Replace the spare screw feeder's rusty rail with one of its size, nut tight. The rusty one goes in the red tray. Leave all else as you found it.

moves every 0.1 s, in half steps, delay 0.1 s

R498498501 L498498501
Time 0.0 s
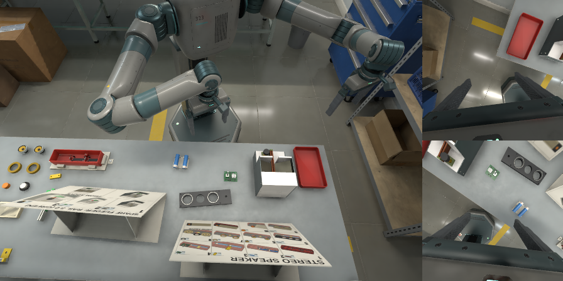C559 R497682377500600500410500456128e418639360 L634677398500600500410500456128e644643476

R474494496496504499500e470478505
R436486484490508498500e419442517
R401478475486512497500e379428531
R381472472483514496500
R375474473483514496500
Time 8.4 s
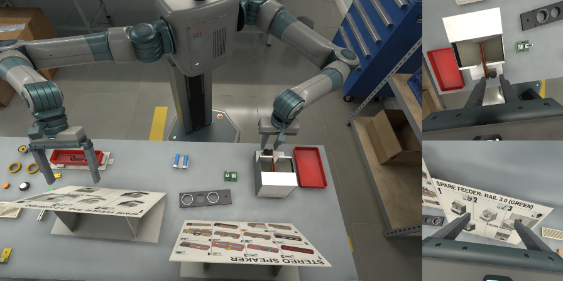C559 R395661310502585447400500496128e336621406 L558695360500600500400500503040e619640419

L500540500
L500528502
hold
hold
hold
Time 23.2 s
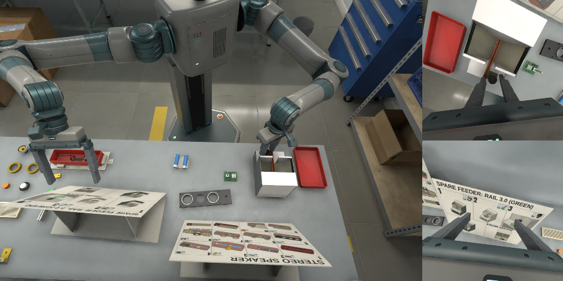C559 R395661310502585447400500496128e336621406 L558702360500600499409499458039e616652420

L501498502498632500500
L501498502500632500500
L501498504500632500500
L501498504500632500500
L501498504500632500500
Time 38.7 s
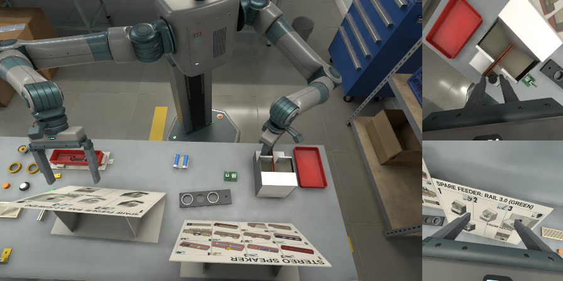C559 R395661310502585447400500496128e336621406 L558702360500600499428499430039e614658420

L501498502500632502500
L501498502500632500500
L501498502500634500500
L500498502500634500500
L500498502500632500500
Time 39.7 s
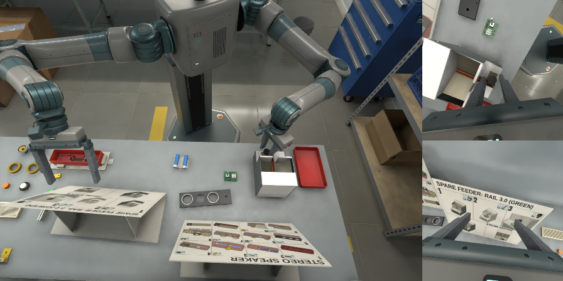C559 R395661310502585447400500496128e336621406 L557702360499600500455499589039e617650420

L500498502500536500500
hold
hold
L501498502
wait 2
L501498502500500500497
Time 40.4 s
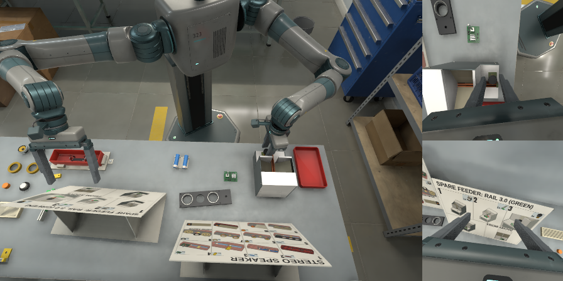C559 R395661310502585447400500496128e336621406 L557702360499600501486499599039e617648419

hold
L501498502500500500497
L500498502500500500497
L500498502500500500497
L500498502500500500497
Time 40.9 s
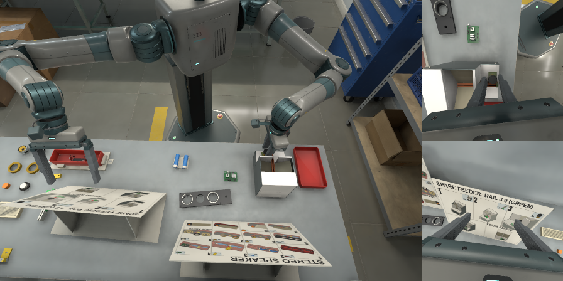C559 R395661310502585447400500496128e336621406 L557702360499600501486499599031e617648419

L501498502498500500497
L501498504498500500497
L501498504500500500497
L501498504500500500497
L501498502500500500497
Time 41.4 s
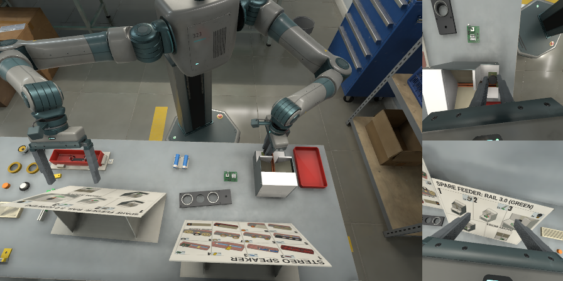C559 R395661310502585447400500496128e336621406 L557702360499600501486499599026e617648419

hold
L501498502500500500497
L501498502500500500497
L501498502500500500497
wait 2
L501498502500480500497
L501498502500442500500
L501498502500404500500
L501498502500380500500
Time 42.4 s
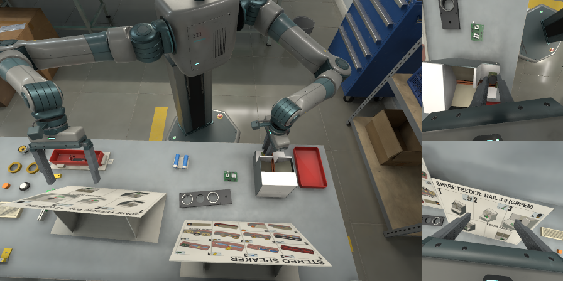C559 R395661310502585447400500496128e336621406 L557702360499600500470499595025e617649419

L500498502500372500500
L500498502500368500500
L500498502500368500500
L500498502500372500500
L500498502500406500500
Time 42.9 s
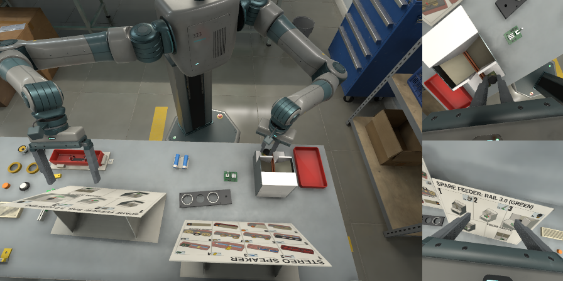C559 R395661310502585447400500496128e336621406 L557702359499600499407499535025e616653420

L500498502500446500500
hold
hold
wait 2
L500496502e502490499
L500494502e503482497
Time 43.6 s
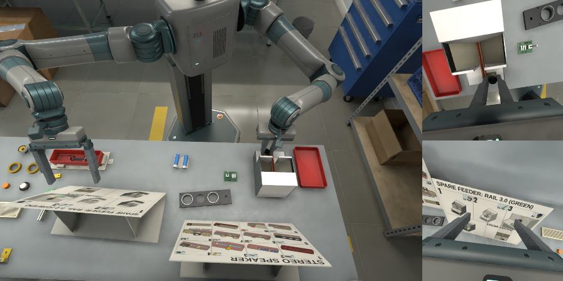C559 R395661310502585447400500496128e336621406 L557702359499600499400499503025e615656420

hold
hold
hold
hold
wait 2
L500496502
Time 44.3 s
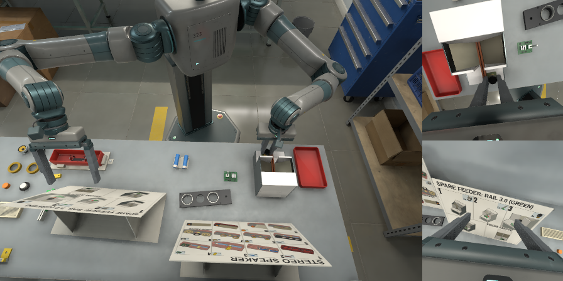C559 R395661310502585447400500496128e336621406 L557702359499600499400499504025e616654420

hold
hold
L500496502500500500514
hold
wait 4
L501498502
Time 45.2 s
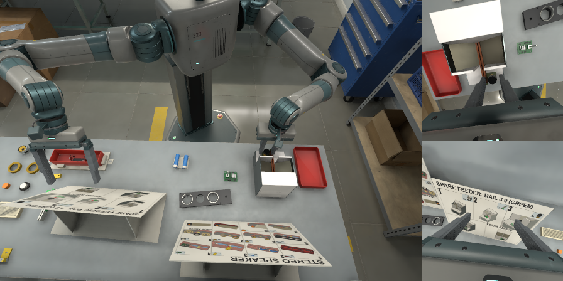C559 R395661310502585447400500496128e336621406 L557702359499600499400499504039e615654419

hold
L503498503
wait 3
L500498502
hold
hold
L501498502498500500497
hold
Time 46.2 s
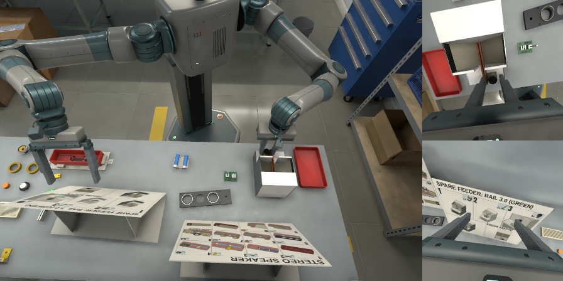C559 R395661310502585447400500496128e336621406 L558702359499600500400499504039e616654420

L501498502500500500497
hold
L500498502500500500497
hold
L500498502500500500497
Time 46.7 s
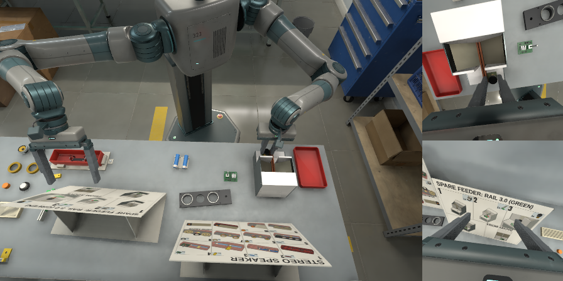C559 R395661310502585447400500496128e336621406 L558702359500600499400500504030e616654420

hold
L501498502500500500497
hold
L501498502498500500497
hold
